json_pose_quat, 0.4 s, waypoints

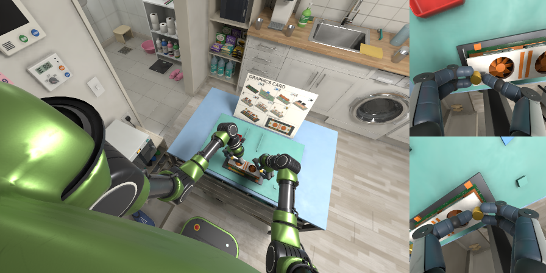R 519 -90 75, -2 -1 -100, -45 -89 2, 12, tips 0 -17 128, 12 12 130, -12 13 129. L 520 75 74, 1 1 -100, -27 -96 -1, 14, tips 0 15 129, 12 -15 129, -12 -16 130. Base. Camera 95 32 956, 47 24 -85, 46 -89 0
{"right": {"position": [0.519, -0.090, 0.075], "rotation": [0.009, 0.973, -0.232, -0.008], "gripper": 0.012, "thumb": [0.000, -0.017, 0.128], "index": [0.012, 0.012, 0.130], "middle": [-0.012, 0.013, 0.129]}, "left": {"position": [0.520, 0.075, 0.074], "rotation": [0.005, -0.991, 0.137, -0.005], "gripper": 0.014, "thumb": [0.000, 0.015, 0.129], "index": [0.012, -0.015, 0.129], "middle": [-0.012, -0.016, 0.130]}, "base": [0.000, 0.000, 0.000]}

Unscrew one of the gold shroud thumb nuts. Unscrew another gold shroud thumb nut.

{"right": {"position": [0.522, -0.089, 0.077], "rotation": [0.002, 0.892, -0.452, -0.002], "thumb": [0.000, -0.018, 0.129], "index": [0.012, 0.014, 0.131], "middle": [-0.012, 0.008, 0.130]}, "left": {"position": [0.518, 0.075, 0.075], "rotation": [0.001, -0.933, 0.359, 0.000], "gripper": 0.007, "thumb": [0.000, 0.012, 0.130], "index": [0.012, -0.011, 0.130], "middle": [-0.012, -0.012, 0.131]}}
